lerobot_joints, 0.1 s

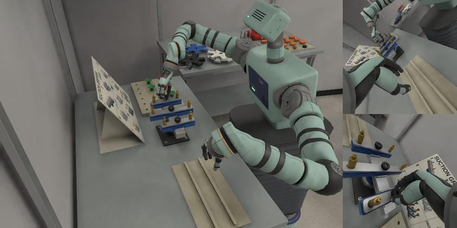R joints 104 65 -75 113 102 -68 55, 519 -77 133, 0 0 -100, 76 65 0, 19, tips 12 22 106, 18 55 106, 4 54 106. L joints 39 82 -1 99 157 -115 -14, 442 357 139, 0 0 -100, -13 99 0, 36, tips 13 -15 104, 18 -64 105, 3 -63 105. Torso joints 180. Base. Camera 656 911 750, -13 -80 -58, -98 18 -3
{"right_j1.pos": 104.1, "right_j2.pos": 65.4, "right_j3.pos": -74.7, "right_j4.pos": 113.4, "right_j5.pos": 101.6, "right_j6.pos": -67.8, "right_j7.pos": 55.2, "right_grip.pos": 24, "right_thumb_x.pos": 12.2, "right_thumb_y.pos": 22.4, "right_thumb_z.pos": 105.7, "right_index_x.pos": 18.5, "right_index_y.pos": 54.6, "right_index_z.pos": 105.8, "right_middle_x.pos": 3.7, "right_middle_y.pos": 54.2, "right_middle_z.pos": 106.0, "left_j1.pos": 38.8, "left_j2.pos": 81.9, "left_j3.pos": -0.8, "left_j4.pos": 99.2, "left_j5.pos": 157.3, "left_j6.pos": -115.0, "left_j7.pos": -14.4, "left_grip.pos": 44, "left_thumb_x.pos": 12.7, "left_thumb_y.pos": -15.0, "left_thumb_z.pos": 104.3, "left_index_x.pos": 17.9, "left_index_y.pos": -63.5, "left_index_z.pos": 105.1, "left_middle_x.pos": 3.1, "left_middle_y.pos": -63.2, "left_middle_z.pos": 105.0, "t1.pos": 179.7, "forward.pos": 0.0, "left.pos": 0.0, "turn_left.pos": 0.0}

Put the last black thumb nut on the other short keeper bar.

{"right_j1.pos": 106.7, "right_j2.pos": 64.7, "right_j3.pos": -77.3, "right_j4.pos": 115.1, "right_j5.pos": 97.8, "right_j6.pos": -71.4, "right_j7.pos": 69.0, "right_grip.pos": 6, "right_thumb_x.pos": 12.7, "right_thumb_y.pos": 30.0, "right_thumb_z.pos": 104.3, "right_index_x.pos": 17.8, "right_index_y.pos": 50.3, "right_index_z.pos": 104.5, "right_middle_x.pos": 3.9, "right_middle_y.pos": 49.9, "right_middle_z.pos": 104.1, "left_j1.pos": 38.9, "left_j2.pos": 81.9, "left_j3.pos": -0.8, "left_j4.pos": 99.2, "left_j5.pos": 157.2, "left_j6.pos": -115.0, "left_j7.pos": -14.3, "left_grip.pos": 45, "left_thumb_x.pos": 12.9, "left_thumb_y.pos": -14.8, "left_thumb_z.pos": 104.3, "left_index_x.pos": 17.9, "left_index_y.pos": -63.6, "left_index_z.pos": 105.1, "left_middle_x.pos": 3.1, "left_middle_y.pos": -63.2, "left_middle_z.pos": 104.9, "t1.pos": 179.7, "forward.pos": 0.0, "left.pos": 0.0, "turn_left.pos": 0.0}
